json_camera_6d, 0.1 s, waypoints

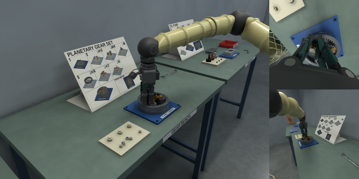R 55 40 936, 0 90 44, -17 -44 88, 21. Base. Camera 530, 0 -90 -44
{"arm": {"position": [0.055, 0.040, 0.936], "rotation": [-0.986, 0.075, -0.150, -0.168, -0.437, 0.883], "gripper": 0.021}, "base": [0.000, 0.000, 0.000]}

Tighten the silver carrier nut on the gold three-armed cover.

{"arm": {"position": [0.060, 0.047, 0.922], "rotation": [-0.665, 0.332, -0.669, -0.747, -0.294, 0.596], "gripper": 0.021}, "base": [0.000, 0.000, -0.001]}
